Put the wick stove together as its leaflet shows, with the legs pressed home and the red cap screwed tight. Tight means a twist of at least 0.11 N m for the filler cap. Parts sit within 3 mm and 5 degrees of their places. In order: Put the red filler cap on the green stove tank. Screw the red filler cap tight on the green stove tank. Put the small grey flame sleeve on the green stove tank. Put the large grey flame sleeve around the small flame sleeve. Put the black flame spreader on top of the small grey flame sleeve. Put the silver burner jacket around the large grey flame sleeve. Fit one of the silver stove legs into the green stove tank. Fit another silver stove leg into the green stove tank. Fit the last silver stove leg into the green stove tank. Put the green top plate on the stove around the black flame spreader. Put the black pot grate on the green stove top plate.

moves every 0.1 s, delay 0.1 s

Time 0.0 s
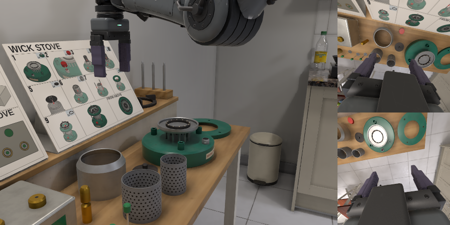C516 R541492481500600500543500590094e600378497 L464524431500600500543500590094e520490363

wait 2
R500501500e498498501 L500501500e501497500
Re496496502 Le501494499
Re494495503 Le502492499
Re493494503 Le502490499
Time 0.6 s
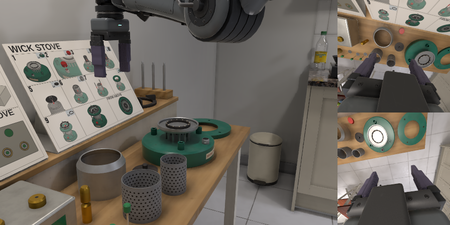C516 R541492481500600500543500590094e599377498 L464524431500600500543500590094e520489363

Re492492503 Le503488499
Re491492504 Le503486499
Re490491504 Le503484499
Re489491504 Le503483499
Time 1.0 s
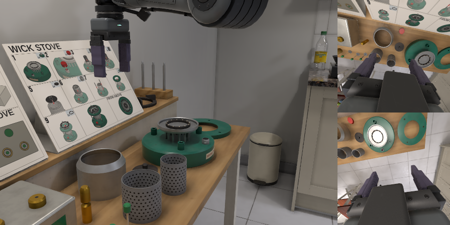C516 R541492481500600500543500590094e595374499 L464524431500600500543500590094e521483363

Re489491504 Le503482499
Re489491504 Le503482499
Re489491503 Le502481500
Re489492503 Le502481500
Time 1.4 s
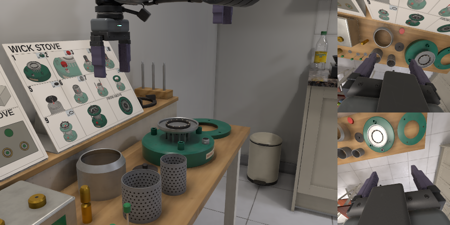C516 R541492481500600500543500590094e590370501 L464524431500600500543500590094e522475362

Re490493503 Le502483500
Re492494502 Le501485500
R500499500e494494502 L500499500e501487501
Re495495501 Le501489501
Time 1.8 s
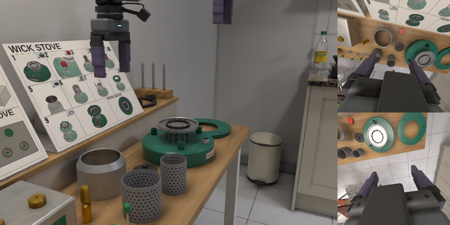C516 R541492481500600500543500590094e586366502 L464524431500600500543500590094e523468362

Re496497501 Le500492500
hold
hold
hold
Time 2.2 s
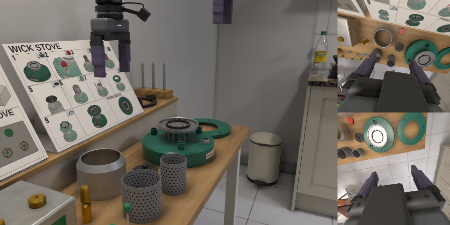C516 R541492481500600500543500590094e584365502 L464524431500600500543500590094e523464363

R500499500
hold
hold
R497508497501499502500e498510505 L504503491500499501500
R493517494502498505500e496520508 L508506480501498502500
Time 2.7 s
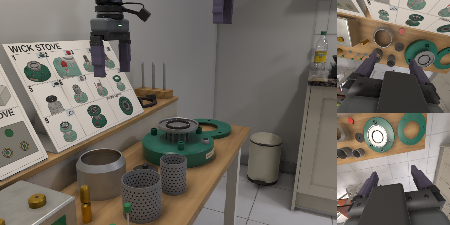C516 R541492481500600500543500590094e584365502 L464524431500600500543500590094e523464363

R492525491503497506500e490523506 L512510469501497502500
R490527490503496507500e485521502 L515512463501496503500
R491522491502496506500 L516513460501496504500
R495515494502498504500 L518514458501496504500
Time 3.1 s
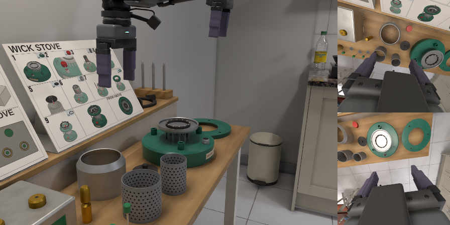C516 R536503477490599504538501592094e580374505 L470528416495600502538500592094e530474350

R497507498501499503500 L517513458501496504500
R499502499 L517514457501496504500
L517514458501496503500
L517514458501496503500
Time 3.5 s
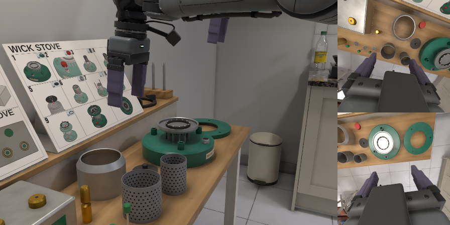C516 R535506476487599505537501593094e577377505 L478534397488599504533500595094e542482330

L516513458501496504500
L517513458501496504500
L517512459501496504500
L517513459501496504500
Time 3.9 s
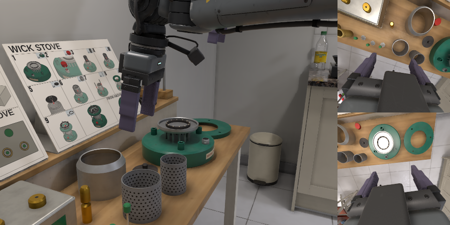C516 R535506476487599504537501593094e577377505 L485540379482598505527500596094e554484313

L516513460501496503500
L515511463501497503500
L511508472501498503500
L507506481500498502500
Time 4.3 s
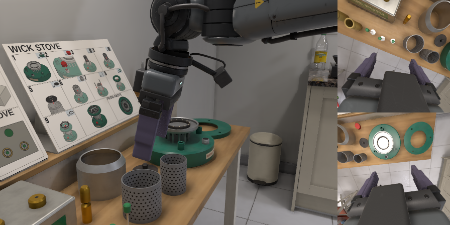C516 R535506476487599504537501593094e577377505 L492545362477597505522500598094e569481300

L503503491
hold
hold
hold
hold
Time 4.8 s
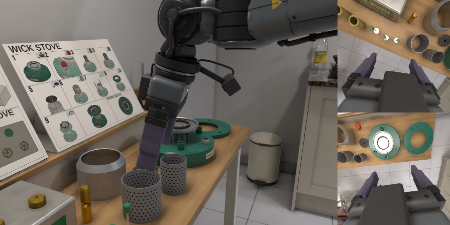C516 R535506476487599505537501593094e577377505 L493546358476597505520500598094e573480296

B504496499
B511488498
B519479496
B527471495
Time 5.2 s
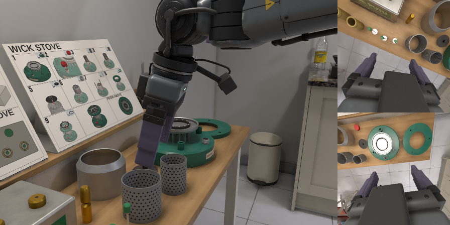C516 R535506480487599505537501593094e577377508 L492546363476597505521500598094e572480299

B533465494
B537460493
B541456492
B543454491
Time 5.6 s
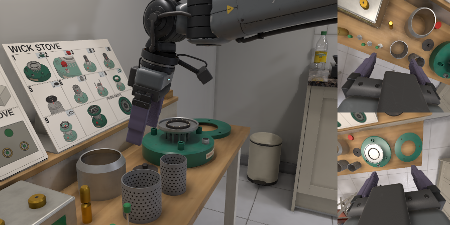C516 R530506503487599505539501592094e573377528 L485546386476597506523500597094e564480319

B543454491
B542455492
B540457493
B536461493
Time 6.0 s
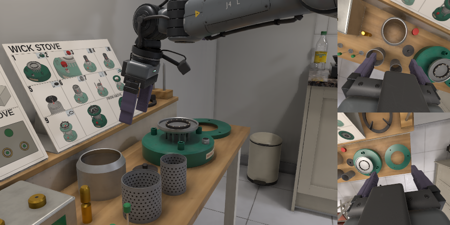C516 R526506528487599505541501591094e569377555 L478546413476597506525500597094e555480347

B531467493
B525474495
B518481497
B510489498
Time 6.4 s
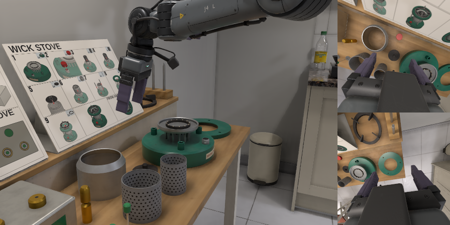C516 R523506550487599506543501590094e567377575 L473546435476597507527500596094e548480368

hold
hold
hold
hold
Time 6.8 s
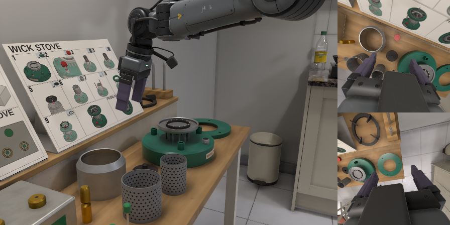C516 R523506553487599505544501590094e567377579 L472546439477597507527500596094e547480372

hold
hold
hold
Re507507504
hold
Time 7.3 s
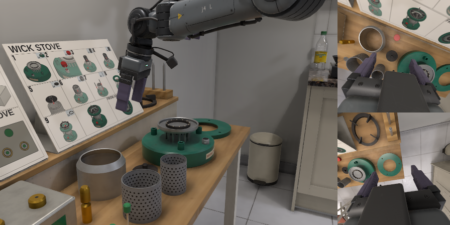C516 R523506553487599506543501590094e567377579 L472546439476597507527500596094e547480372

hold
hold
hold
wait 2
R500500501e504503502
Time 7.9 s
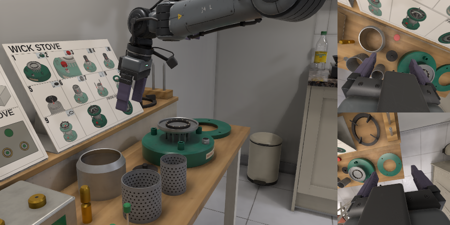C516 R523506554487599506544501590094e568379580 L472546439477597507527500596094e547480372

R500499503500500501500
R500497506501500501500
R500496509502500502500
R500496512502500503500
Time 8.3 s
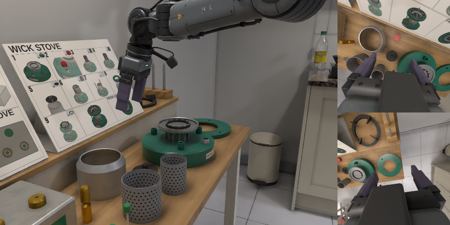C516 R523506555486599506544501590094e571379581 L472546439477597507527500596094e547481372

R501495515502500503500
R501493517502500504500e522501506
R501492518502500505500e526503507
R502493520503500505500e527503506
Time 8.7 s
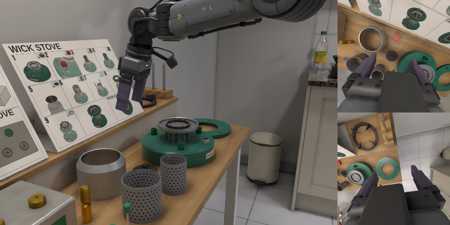C516 R523504560482598509543500590094e578379583 L472546439477597507527500596094e547480372

R502492522504500505500e529504504
R503491522504500505500e532505504
R505491522504501505500e534507503
R506491523505501506500
